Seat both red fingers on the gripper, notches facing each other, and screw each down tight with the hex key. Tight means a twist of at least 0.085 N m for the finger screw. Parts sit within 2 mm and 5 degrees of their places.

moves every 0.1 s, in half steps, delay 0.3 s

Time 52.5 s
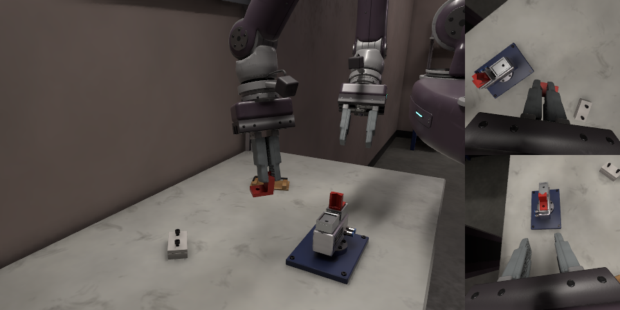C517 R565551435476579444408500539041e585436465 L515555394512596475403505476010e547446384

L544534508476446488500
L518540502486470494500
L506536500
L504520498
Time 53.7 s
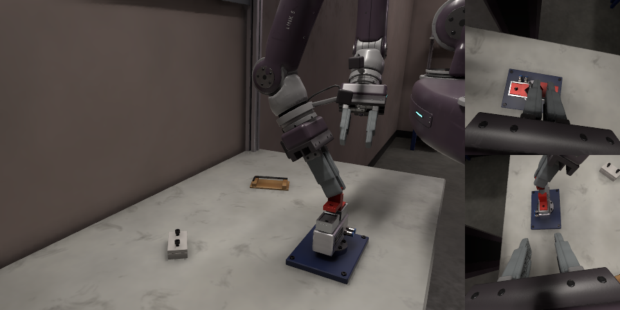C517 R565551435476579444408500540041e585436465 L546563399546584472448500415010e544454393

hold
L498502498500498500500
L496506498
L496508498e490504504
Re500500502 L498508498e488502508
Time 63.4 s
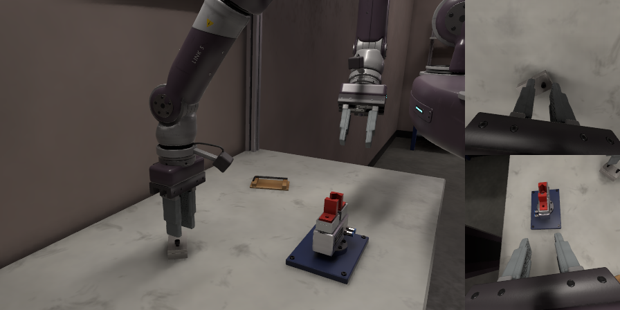C517 R565551435476579444408500540041e586436464 L476583400500600500448500415020e519472383

L500514498
hold
L502500500
L502498500
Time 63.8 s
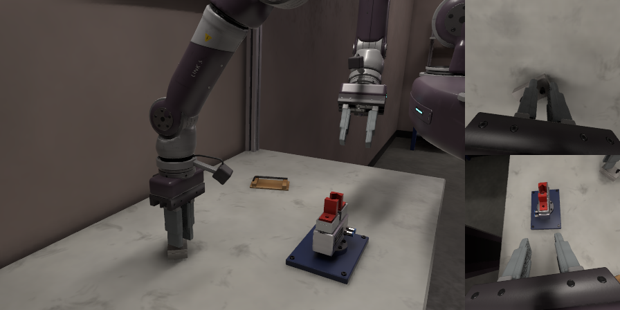C517 R565551435476579444408500540041e587436464 L476588400500600500448500414020e518477383

hold
L502498500500500500480
hold
hold
hold
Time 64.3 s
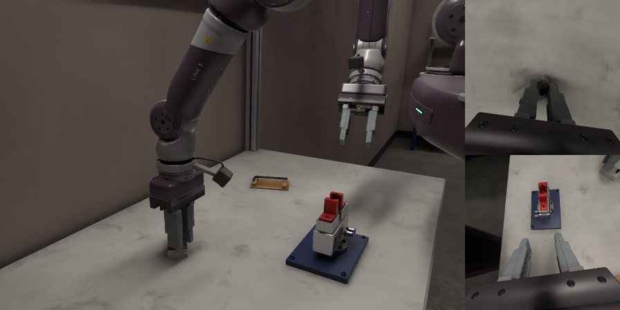C517 R565551435476579444408500540041e587436464 L476588400500600500448500414020e518478383

L502496498
L502478498500502500500
L506456498500508500500
L528434496500534500500
L554422493500562500500
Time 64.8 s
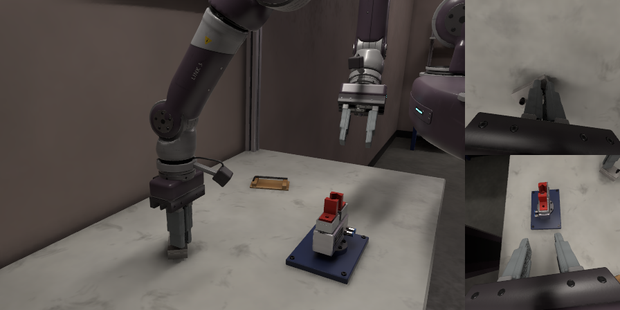C517 R565551435476579444408500540041e587436464 L476588399500600500448500414009e518478383

L584424491500572498500
L608432491500568498500
L620442489500564498500
L624450487498560496500
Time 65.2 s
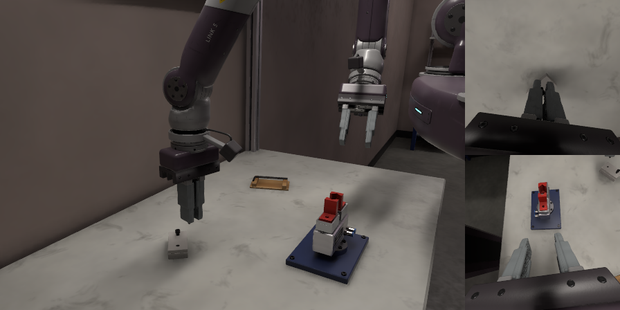C517 R565551435476579443408500539041e587436464 L481575399498600500429499430009e523464382

L626458487498558496500
L628462487500562496500
L628472485500568496500
L622486485498572498500
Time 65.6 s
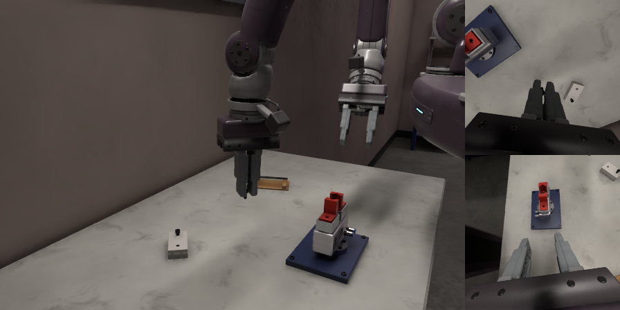C517 R565551435476579443408500539041e586436464 L509561397498600500403498477009e538445381

L594512489500574498500
L560538493500566496500e508522516
L528546496500540498500
L508538498
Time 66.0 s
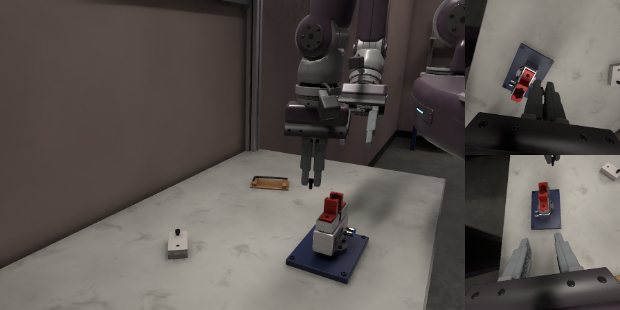C517 R565551435476579444408500539041e586436464 L533557394498600500402498522009e554434379

L502520500500502500500
L502506498
hold
hold
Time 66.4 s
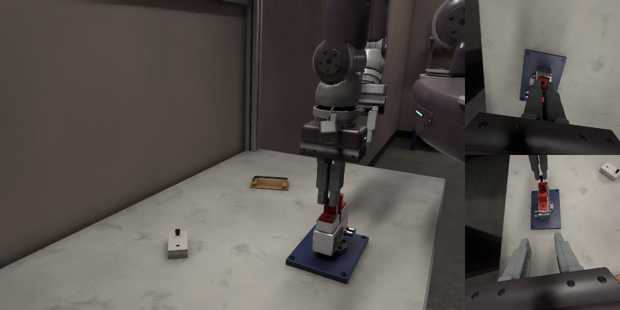C517 R565550435476579444408500540041e587436463 L541566394500600500414500551009e554440383

L502500500
L500504500
L498508500
L498510498
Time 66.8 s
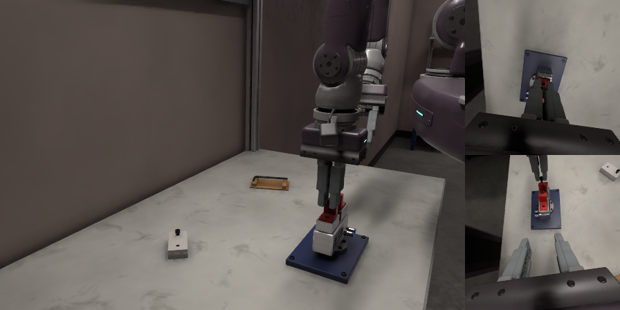C517 R565550435476579444408500540041e587436463 L541566394500600500414500552009e553441384

L500510498
L502510500
L502510500
L502508498
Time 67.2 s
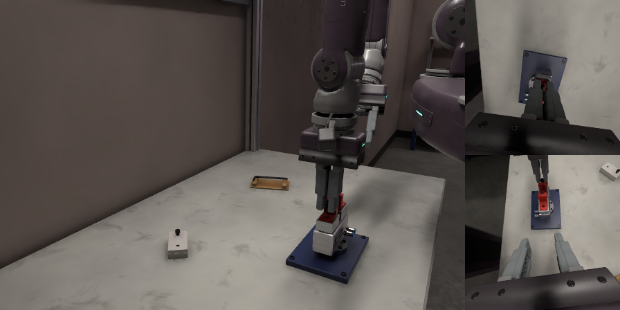C517 R565551435476579444408500540041e587436463 L540568394500600500414500552009e552442384

L500508498
L500510500500500498500
L502510500
L502498500
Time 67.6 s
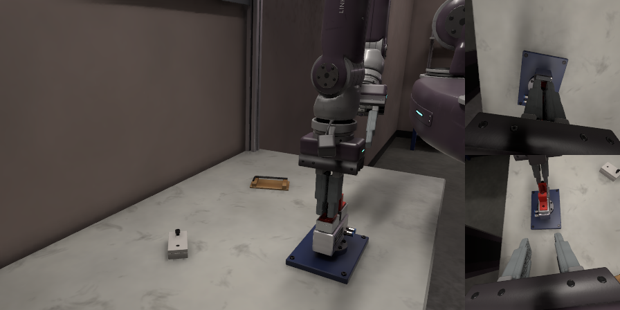C517 R565551435476579444408500540041e587436463 L540570394500600500414500551009e551444385

hold
hold
hold
hold
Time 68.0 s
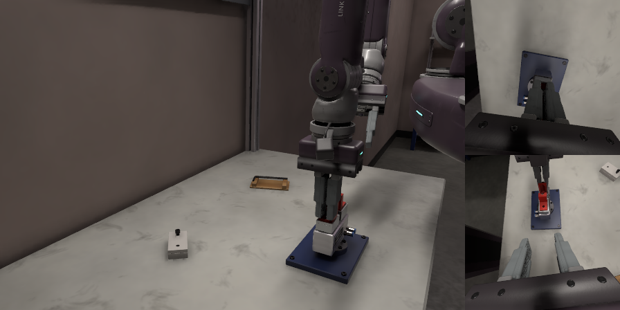C517 R565551435476579444408500540041e587436463 L540571394500600500414500551009e550445386

hold
L502498500500500500513
hold
hold
hold
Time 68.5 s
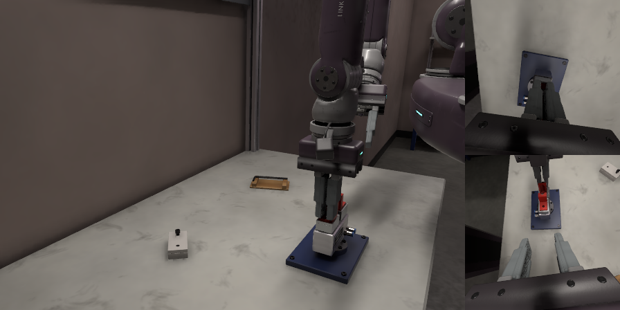C517 R565551435476579444408500540041e587436463 L540571394500600500414500551009e550445386

L502498498
R498498508500508500500 L502484498
R492498520502518500500 L500464498
R482500542502524500500 L490446502500490500500
R473500570502530500500 L476438504500478500504
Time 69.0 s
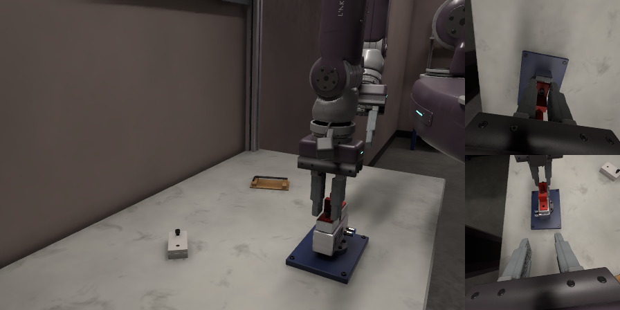C517 R565551435476579444408500540041e587436463 L540571394500600500414500552022e550445386

R467498588502532500500 L440456515500468500500
R463498596502532500500 L400482525500464500500
R465500586500530500500 L378504527498464500500
R471500570500528500500 L374516527498468500503
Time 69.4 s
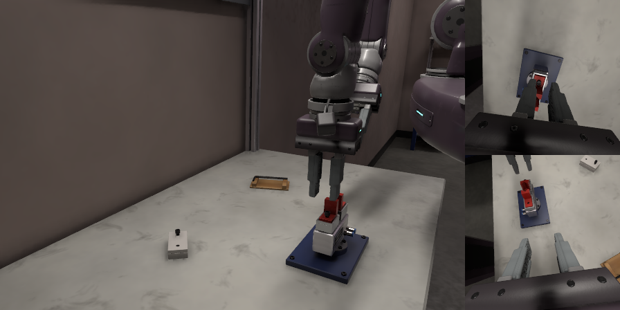C517 R561551444467579449416500555041e589437468 L538560394500600501410500544026e554437381

R481500548500524500500 L376524527500472502500
R490498526500518502500 L378528527500472502500
R498496510502512502500 L382534525500470502500
L384542523500470504500
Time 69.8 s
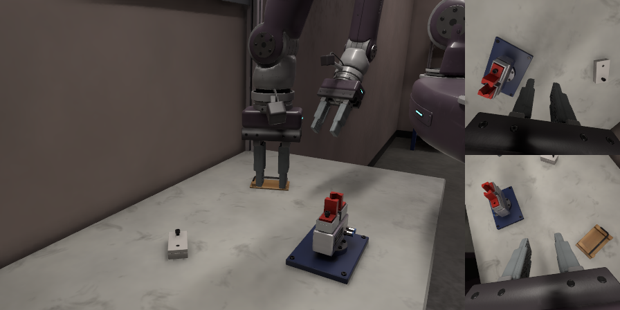C517 R554550463456579458431500572041e590437476 L513560400501600500402501520029e542442382

L396552523500468504500
L414560519500466504500
L446556513502472504500
L478546504502482504500
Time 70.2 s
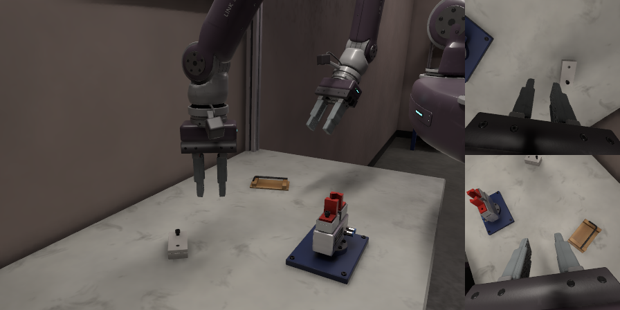C517 R553550467452579462438500579041e591438477 L487567406501600500400501498029e527458386

L494528500500490504500
L500510498500496502500
L502500500
hold
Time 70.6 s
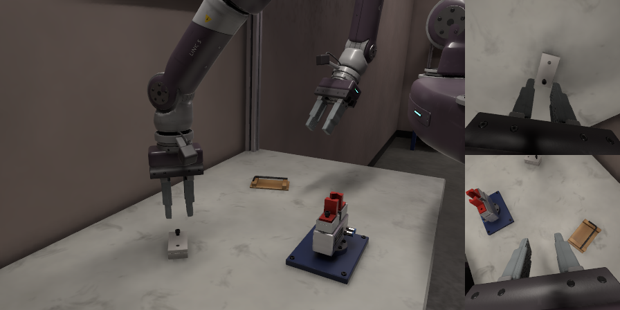C517 R552550467452579462438500579041e591438476 L474579409501600500403501478029e520474388

hold
hold
hold
R500498496
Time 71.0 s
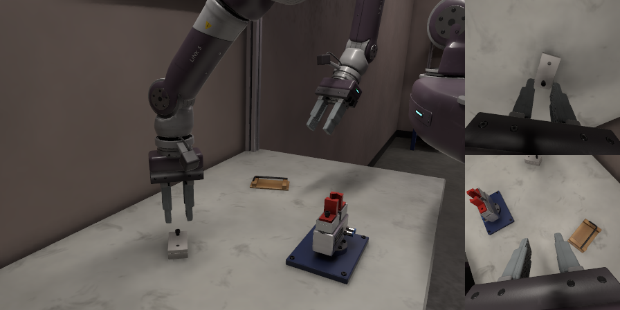C517 R553550467452579462438500579041e591438476 L474581409500600500403500476029e519475388

hold
hold
hold
L500510496500500500494
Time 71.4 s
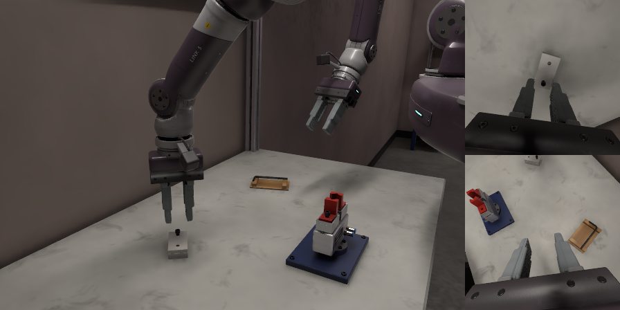C517 R552550467452579462438500579041e591438476 L474581409500600500403500476029e519475388

L498522496500500500491
L498526498
L500522498
L500518498
L502516498
